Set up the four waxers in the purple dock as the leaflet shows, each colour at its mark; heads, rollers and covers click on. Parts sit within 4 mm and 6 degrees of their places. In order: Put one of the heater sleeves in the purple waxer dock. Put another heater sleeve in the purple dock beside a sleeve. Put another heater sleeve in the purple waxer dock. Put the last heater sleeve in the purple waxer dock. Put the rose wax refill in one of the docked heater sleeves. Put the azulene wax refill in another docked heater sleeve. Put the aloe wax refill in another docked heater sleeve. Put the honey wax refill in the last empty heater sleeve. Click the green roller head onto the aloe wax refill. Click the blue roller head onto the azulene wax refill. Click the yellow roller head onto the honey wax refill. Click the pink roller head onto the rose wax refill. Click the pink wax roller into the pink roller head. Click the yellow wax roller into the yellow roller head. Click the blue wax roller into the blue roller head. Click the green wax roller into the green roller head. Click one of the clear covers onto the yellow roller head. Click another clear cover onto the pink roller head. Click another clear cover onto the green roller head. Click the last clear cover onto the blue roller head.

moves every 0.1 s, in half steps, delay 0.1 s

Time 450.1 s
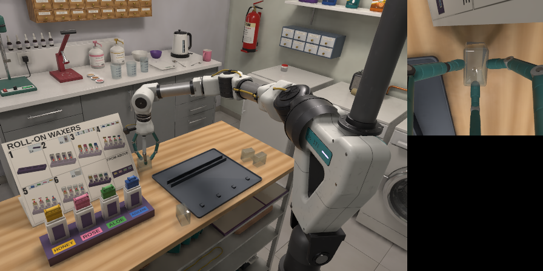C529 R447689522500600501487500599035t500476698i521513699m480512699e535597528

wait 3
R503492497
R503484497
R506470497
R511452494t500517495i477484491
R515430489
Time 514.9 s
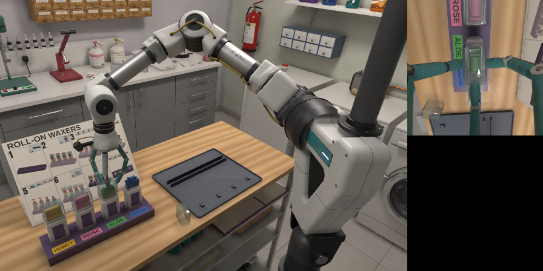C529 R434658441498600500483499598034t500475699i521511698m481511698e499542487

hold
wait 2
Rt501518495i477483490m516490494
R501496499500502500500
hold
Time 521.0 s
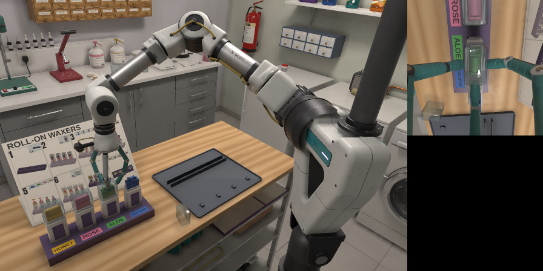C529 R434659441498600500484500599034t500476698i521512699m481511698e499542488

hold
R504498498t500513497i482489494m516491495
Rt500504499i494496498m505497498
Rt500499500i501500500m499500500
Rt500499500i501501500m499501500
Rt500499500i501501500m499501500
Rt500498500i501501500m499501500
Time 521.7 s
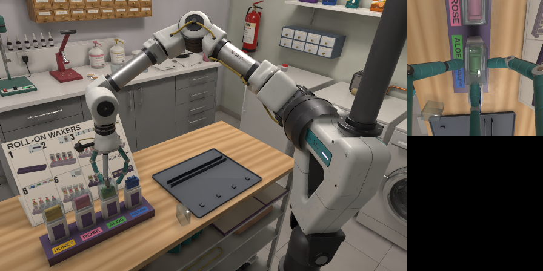C529 R434659441498600500484500599039t500474698i523514699m479512698e499542488

Rt500497500i502501500m498501500
hold
Ri502501500m497502500
Rt500499500i502501500m497502500
Rt500498501m497502501
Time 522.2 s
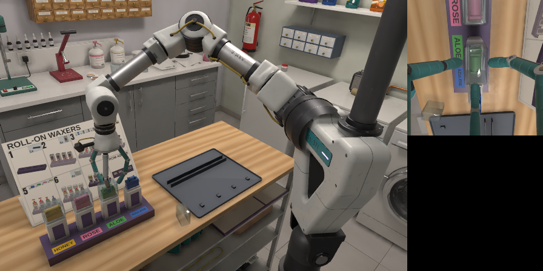C529 R434659441498600500484500599045t500471699i525515699m476514699e499542488

Rm498501501
Rm498501501
Ri501500500
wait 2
R503478497500500497500
R503458497t500499500i501500500m499500500
R507436498500498497500
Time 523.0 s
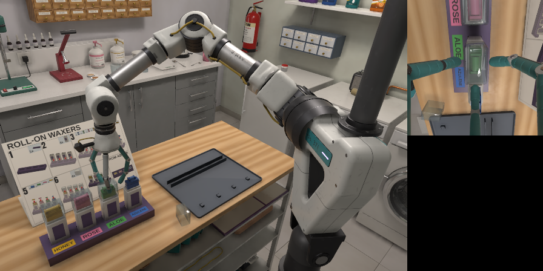C529 R435659441498600500484500599050t500469699i527516699m473516700e499542488

R516428501500492497500
R533440503500480497500
R550462504501470499500
R561480504500462500500
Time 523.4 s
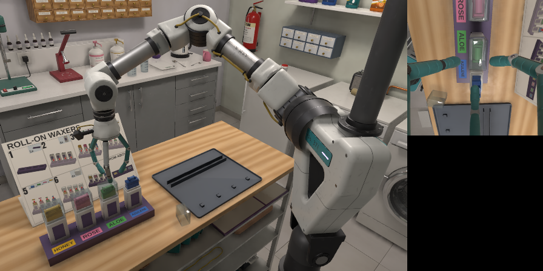C529 R437647441500600499479501598051t500468699i528516699m472516700e503537490

R565486505500460500500
R567488504500460500500
R567488504501460499500
R564494504501460499500
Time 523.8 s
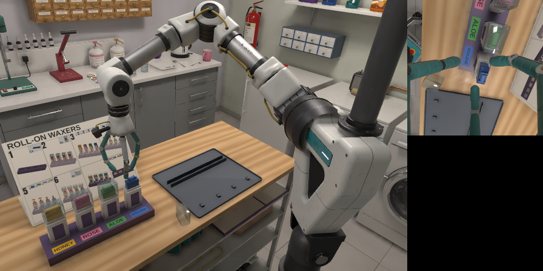C529 R448645443500600499456500590051t500468699i528516699m472516700e510535497

R563500505501458499500
R560510505500460500500
R558516507500460500500
R557520506499460499500
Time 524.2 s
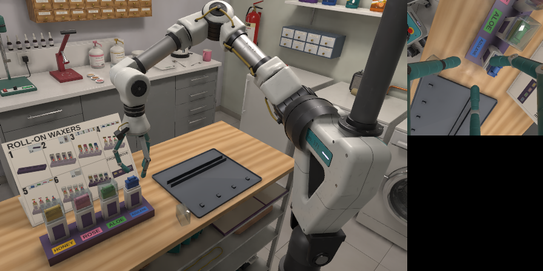C529 R459645444500600500434500575051t500468699i528516699m472516700e516535503

R557522506500460497500
R557522506501460499500
R557524506501460499500
R557524506500458500500e523532537
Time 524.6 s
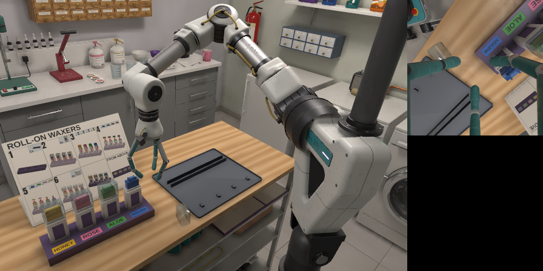C529 R469649445500600500417500556051t500468699i528516699m472516700e520538508

R556524507500458500500
R556524507500460500500
R556522507500460500500
R556522507500460500500
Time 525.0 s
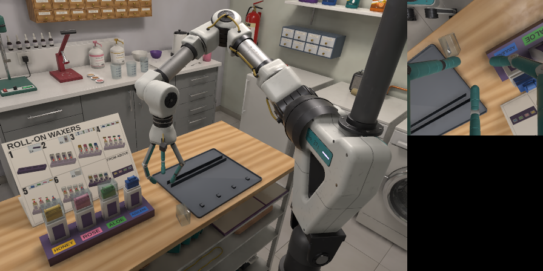C529 R479654447500600500406500533051t500468699i528516699m472516700e524543514

R556524507500460500500
R551538506501468499500
R543554503501476499500
R533568503501486499500
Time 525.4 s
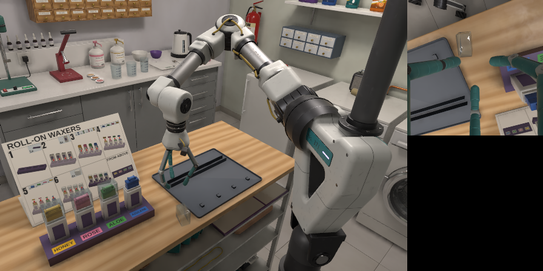C529 R489659449500600500400500510051t500468699i528516699m472516700e527547518

R524574500
R517566499
R513554498
R510536498
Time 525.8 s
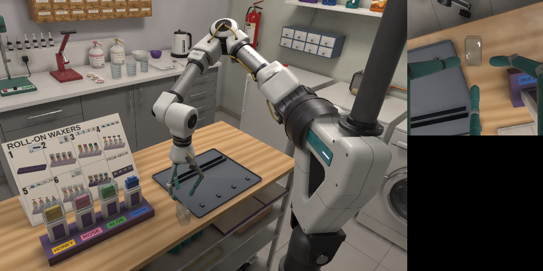C529 R494672449501600500400501503051t500468699i528516699m472516700e523550517

R508524497
R507512498
R504506498
hold
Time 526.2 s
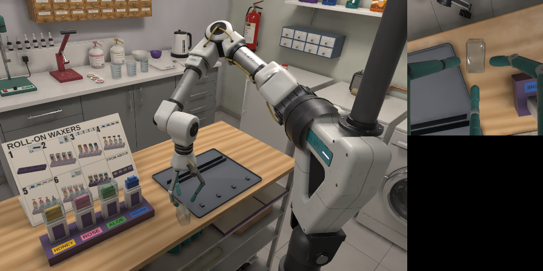C529 R495678449501600500400501503051t500468699i528516699m472516700e520552515

hold
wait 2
R503502497
R503506497
R503508497
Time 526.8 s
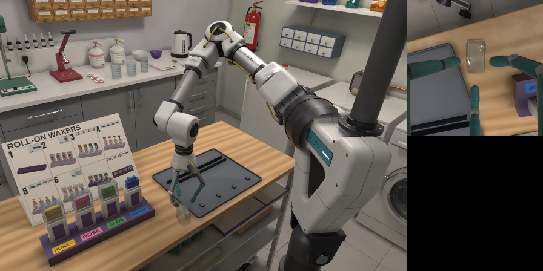C529 R495678449501600500400501503051t500468699i528516699m472516700e520552515

R503508497
R501508496500502503500
R501508496
R501508496
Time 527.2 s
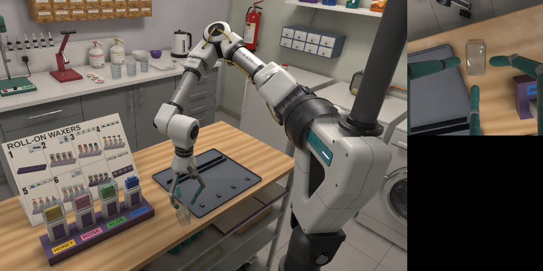C529 R495680449500600500400500504051t500468699i528516699m472516700e518552515

R503508497
R503508497
R503510497
R501510499
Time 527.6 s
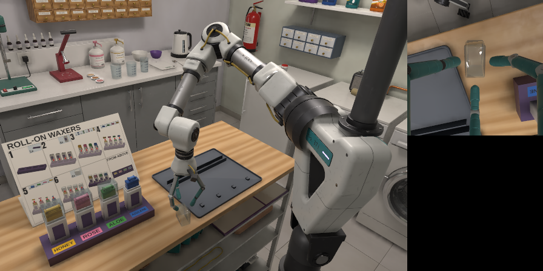C529 R495682449500600500400500504051t500468699i528516699m472516700e517553514

R501510499
R501512499
R503512497
R503512497
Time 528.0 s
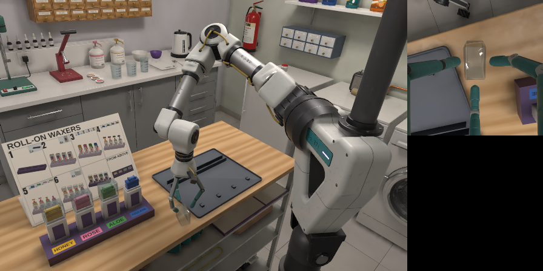C529 R495684449500600500400500504051t500468699i528516699m472516700e516554513

R503510497
R504510498
R503510497
R501508499e503514508
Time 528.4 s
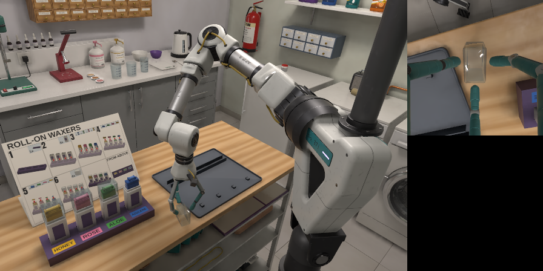C529 R495687449500600500400500504051t500468699i528516699m472516700e514555512

R501506499
hold
R504504498
hold
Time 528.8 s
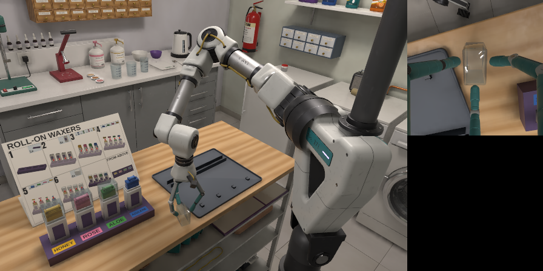C529 R495688449500600500400500504051t500468699i528516699m472516700e514556512

hold
hold
R501498499
hold
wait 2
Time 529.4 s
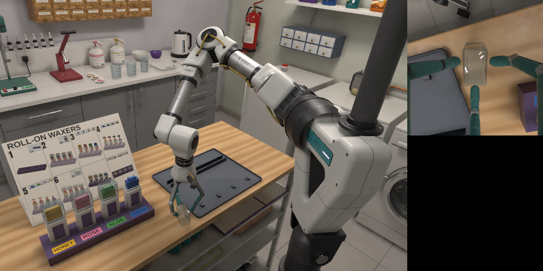C529 R495689449500600500400500504051t500468699i528516699m472516700e513556512

Rt500505500i496498500m504498500
hold
Rt500501500i499500500m502499500
Rt500506499i492496499m509495498
Rt500501500i499500500m501500500
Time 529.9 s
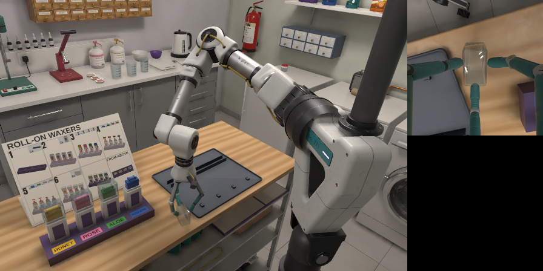C529 R495689449500600500400500504044t500472699i525514699m476514700e513556512

hold
Rt500504499i496497499m505497499
Rt500512497i486491496m515491496
Rt500519494i477486492m523486491
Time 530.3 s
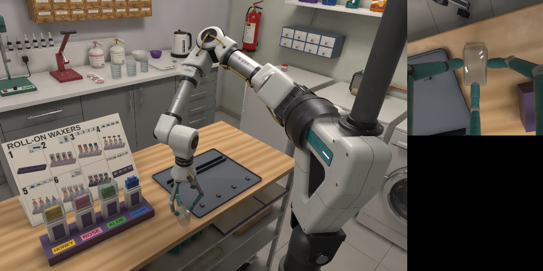C529 R495689449500600500400500504038t500474699i522513699m479512699e513556512

Rt500519494i476486491m523487491
hold
Rt500517495m521488492
Ri477485491m521487492
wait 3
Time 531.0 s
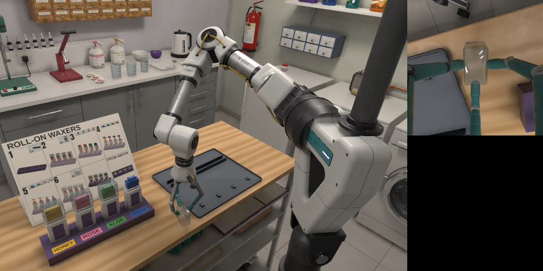C529 R495689449500600500400500504034t500476698i521513699m481511698e513556512

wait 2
R503492497
R503484497
R503470497
R501456499
R499434499500502500500
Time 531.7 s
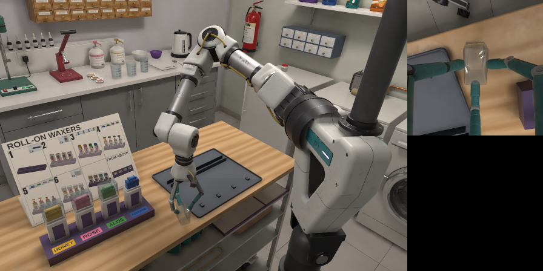C529 R495687449500600500400500504034t500476698i521513699m481511698e515555513

R496418502500506497500
R489414503500516497500t500516495i478484491m521488492
R483418504501524499500
R476426505500532500500
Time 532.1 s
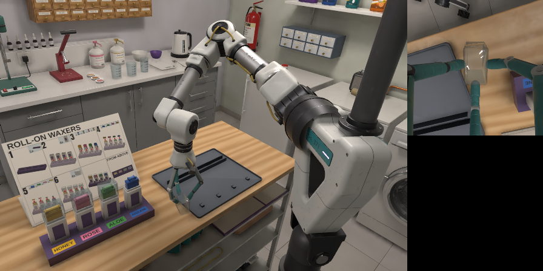C529 R493674450500600500400500508034t500476698i521513699m481511698e522551517

R473430506500536500500
R474434508500540500500
R472434510500540500500
R471436509500540500500e523494510
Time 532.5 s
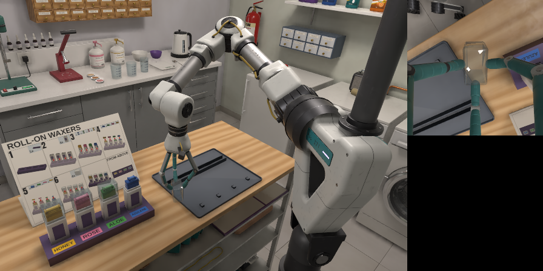C529 R489661451500600499405501530034t500476698i521513699m481511698e528548519

R469438507501540499500e519494506
R469446507503540500500e513492501
R466454507501540501500e507490498
R464468508501540501500
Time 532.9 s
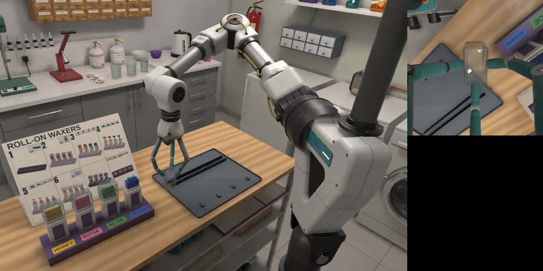C529 R483650453501600499415501553034t500476698i521513699m481511698e531545520

R461478508501540501500
R459486509501540501500
R458488511500540503500
R459488509500540503500
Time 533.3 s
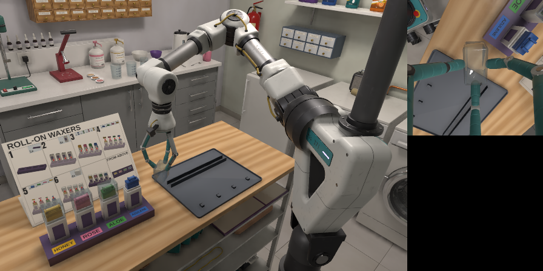C529 R475646455500600500431500572034t500476698i521513699m482511698e530542517

R459486509500540503500
R458486508500540503500
R458486508500540503500
R458488508500540503500
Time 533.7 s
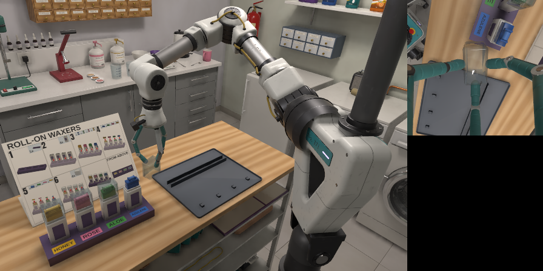C529 R467644457499600500452499587034t500476698i521513699m482511698e527539515

R459488506500538503500i477483491m520489493
R459494498501532501500
R460500491500524500500
R464506483500516500500
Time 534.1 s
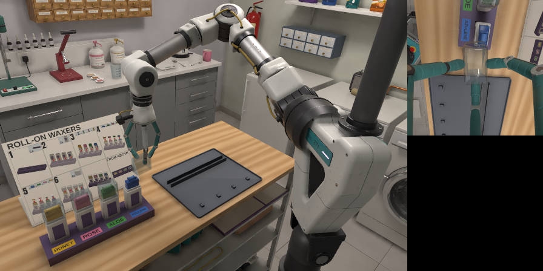C529 R459643458498600501474499596034t500476698i521512699m482511698e524537511

R469510480
R478508483500504503500
R485504487
R494502492
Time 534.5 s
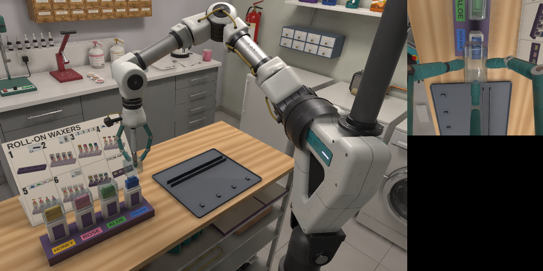C529 R452644455499600501481499598034t500476698i522512699m482511698e518536506

R497500494
hold
R503498497500500500500t501516496i477484490m519488493
hold
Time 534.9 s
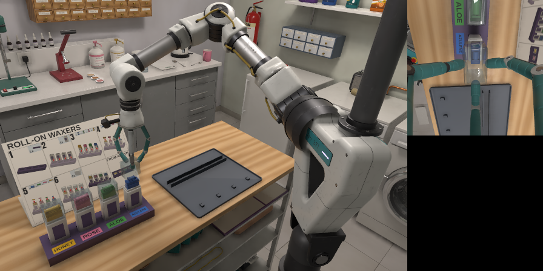C529 R451645455498600501481499598034t500476698i522512699m482511698e517537505

hold
R501496499
hold
R501500499
R503504500
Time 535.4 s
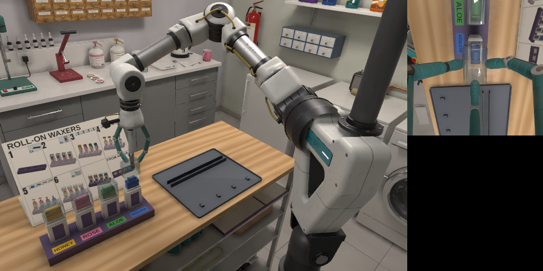C529 R451645455498600501481499598034t500475698i521512698m482510698e517537505

R503506500500502500500t501517495m518489493
R503506500
R503506500
R503506500501502499500
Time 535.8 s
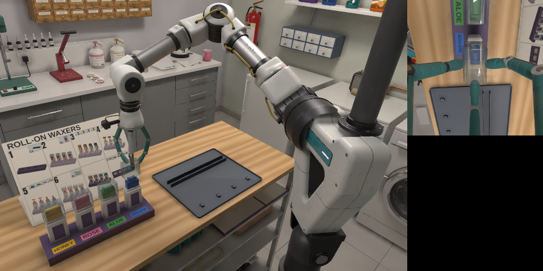C529 R451646455498600501482499598034t500475698i521512698m481510698e517537505

R503508500
R503510500
R501510499
R504510498
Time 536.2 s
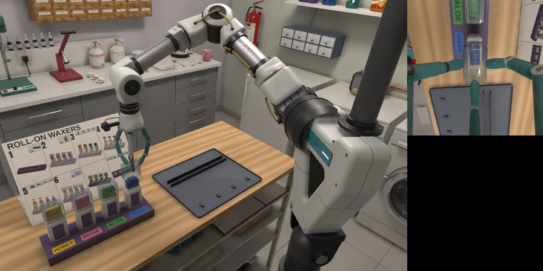C529 R451648455499600501483499598034t500475698i521512698m481510698e516538504

R503510497t501517495i477483490m518490494
R503510497
R501510499
R503512500
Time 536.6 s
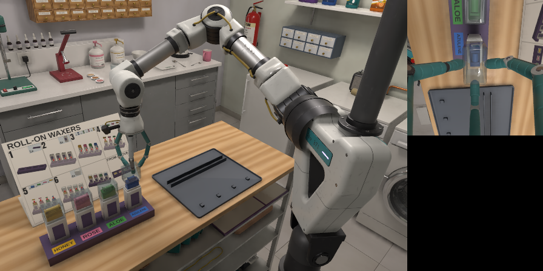C529 R451651455499600501483499598034t500475698i521512698m481510698e515538504

R503512500
R503512500
R501510499
R503510497
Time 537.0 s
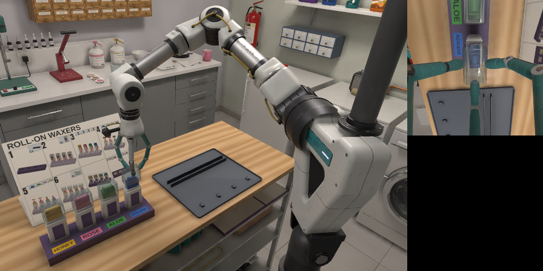C529 R451653455499600501483499598034t500475698i521512698m481510698e514539504

R503510497
R504510498
R503508500
R503506497t501518495m517490494
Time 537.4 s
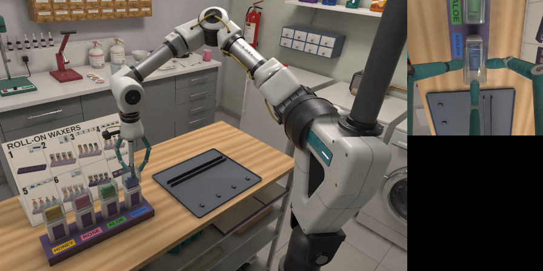C529 R451656455499600501483499598034t500475698i521512698m481510698e513540504

R503504497
R503502497
hold
hold
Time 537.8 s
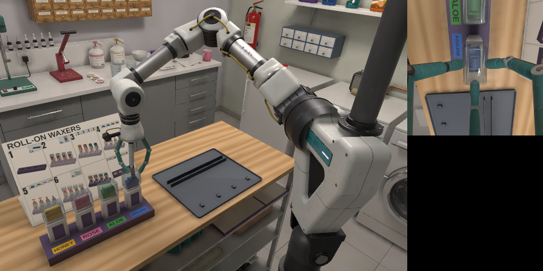C529 R451657455499600501483499598034t500476698i521512698m481510698e513541504

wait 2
R503498497
Rt501518495i476482490m516491495
hold
R504500498
hold
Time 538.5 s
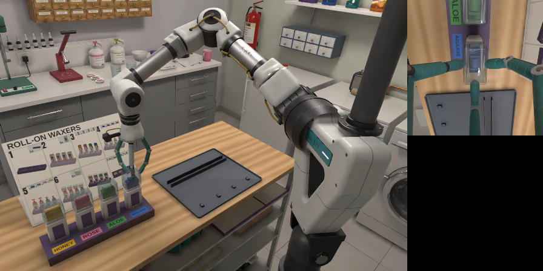C529 R451657455499600501483499598034t500476698i521512698m481510699e513541504

R504502498
Rt501512497i485486494m509495497
R501500499t501512497
R501500499t501512497i484486493
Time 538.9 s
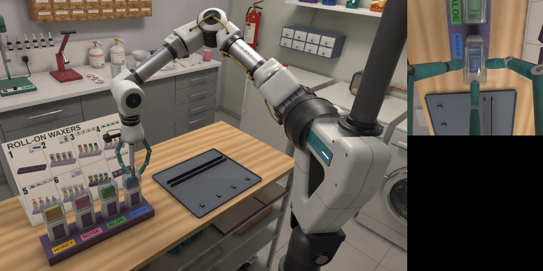C529 R451658455499600501483499598034t500475699i521512698m481511699e512541504

Rt501512497
R503502497
hold
hold
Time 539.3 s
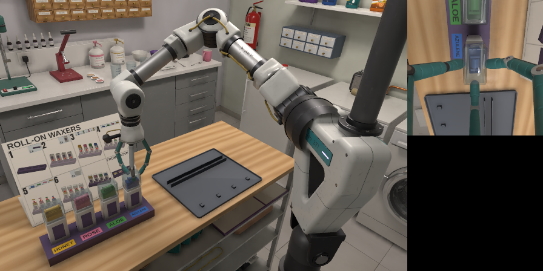C529 R451659455499600501483499598035t500475699i521512698m481511699e512541504

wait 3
R504500498
hold
R504502498
hold
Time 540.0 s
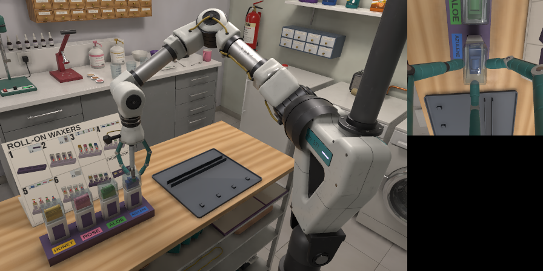C529 R451659455499600501483499598035t500475699i521512698m481511699e512541503

R501502499
R501502499
hold
R503502497t501515496i482484492m512494496
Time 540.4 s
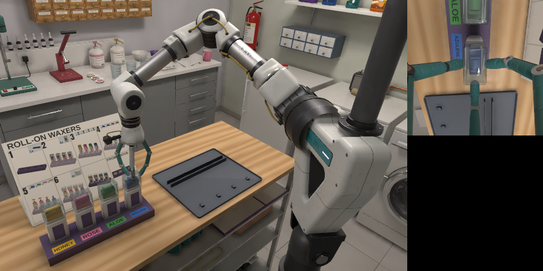C529 R451660455499600501483499598035t500475699i521512698m481511699e512542503

R503504497t501517495i480482491m515492495
Rt501518495i478481490m518491494
R501506499t501518495
Rt501518495i479482491
R503508500t501517495
hold
R503510500
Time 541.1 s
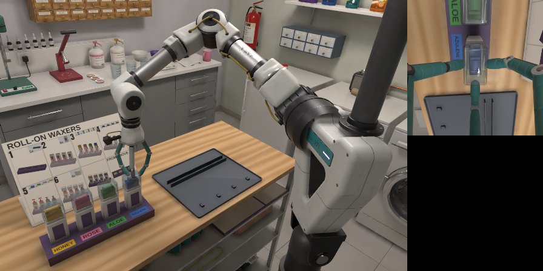C529 R451660455499600501483499598034t500476698i521512698m481511698e512542503

hold
R501512499
R501514499
Rt501516496i479481491m516491495
R503516500
R503516500500500500500t500517495i478487493m521487492
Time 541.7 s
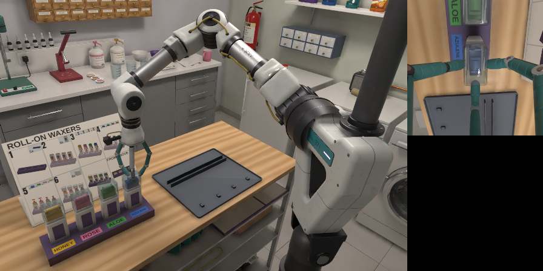C529 R451660455499600501483499599034t500476698i521512698m481511698e511542503

R501498499
hold
hold
hold
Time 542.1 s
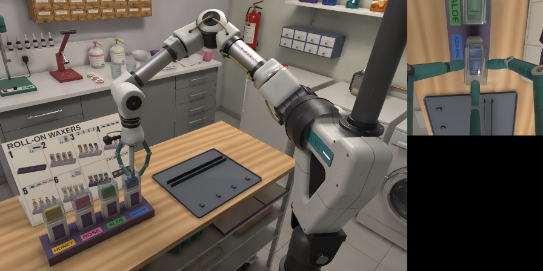C529 R451660455499600501483499598033t500477698i521513698m482511698e512542503

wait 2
R504500498
R504498498
R504496498
R503494500
hold
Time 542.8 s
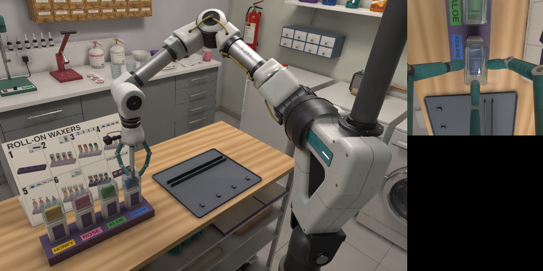C529 R451660455499600501483499598033t500477698i521513698m482511698e512542503

hold
R503494497
R503492497i478485492m521489493
hold
R503492497
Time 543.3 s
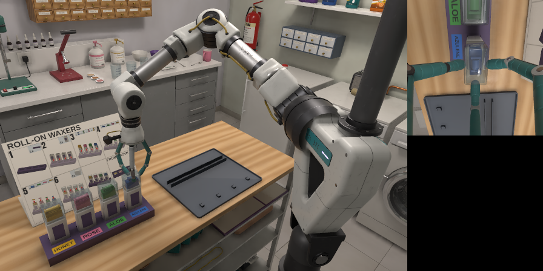C529 R451660455499600501483499599034t500477698i521513698m482511698e512541504

hold
R503494497
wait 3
R503498497
Rt500512497i483489494m516491494
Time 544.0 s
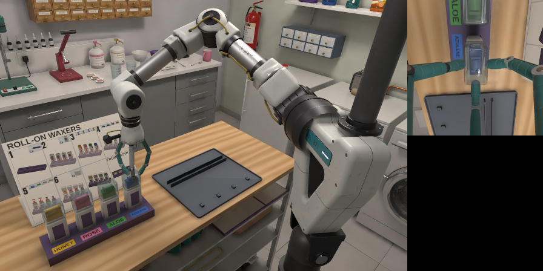C529 R451659455499600501483499599034t500477698i521513698m482511698e512541504

Rt500504499i494496498m505497498
Rt500499500i501500500m499500500
Rt500499500i501501500m499501500
Rt500499500i501501500m499501500
Rt500498500i501501500m498501500
R503498500t500497500i503501500m498501500
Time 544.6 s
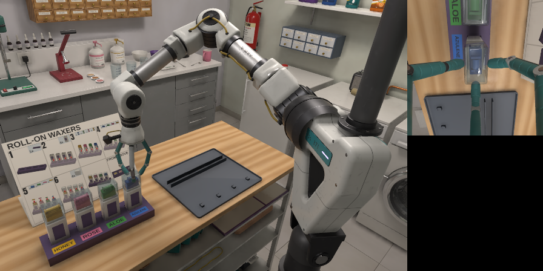C529 R451659455499600501483499598039t500474698i523515699m480513699e512541503

Ri502501500
Ri501500500
hold
R503498497
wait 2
Ri501500500m496502500
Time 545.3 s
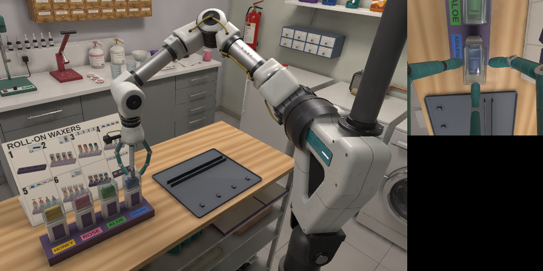C529 R451659455499600501483499599043t500471698i525516699m478514699e512541504

Rt500499501
Rt500498501m496502500
Rt500498501i501500501m498501501
hold
hold
